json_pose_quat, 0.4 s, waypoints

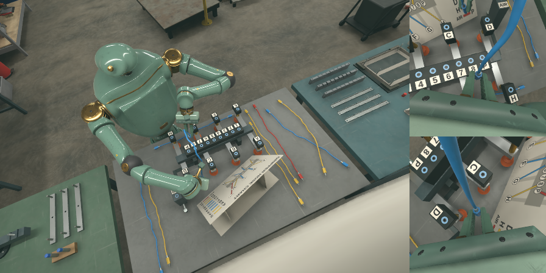R 579 -63 139, -24 37 -90, 84 54 0, 15. L 372 49 195, 34 -38 -86, -75 -67 0, 15. Base. Camera 887 -159 1087, -43 25 -87, 67 73 -13
{"right": {"position": [0.579, -0.063, 0.139], "rotation": [0.199, -0.469, -0.854, -0.107], "gripper": 0.015}, "left": {"position": [0.372, 0.049, 0.195], "rotation": [0.109, 0.880, -0.394, 0.241], "gripper": 0.015}, "base": [0.000, 0.000, 0.000]}

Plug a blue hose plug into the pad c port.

{"right": {"position": [0.566, -0.017, 0.175], "rotation": [0.262, -0.546, -0.774, -0.185], "gripper": 0.000}, "left": {"position": [0.418, 0.087, 0.205], "rotation": [0.145, 0.851, -0.393, 0.317], "gripper": 0.000}}
